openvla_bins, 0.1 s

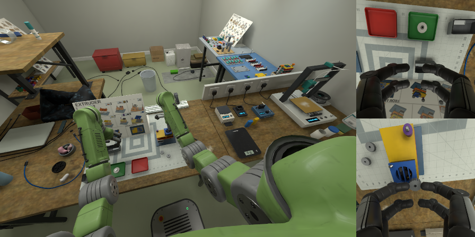R -35 56 828, 12 61 78, -13 -77 63, 19, tips 19 -18 130, 18 17 130, -18 12 129, -18 -12 128. L -385 151 713, 0 63 78, -96 21 -18, 22, tips 18 19 131, 18 -19 130, -18 -19 130, -18 18 130. Base. Camera 787, 0 -63 -78

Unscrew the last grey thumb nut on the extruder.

126 126 130 128 99 93 9 128 128 128 128 128 128 128 128 128 128 128 128 128 128 128 128 128 128 45 128 128 128 128 128 128 128 128 128 128 128 128 128 128 128
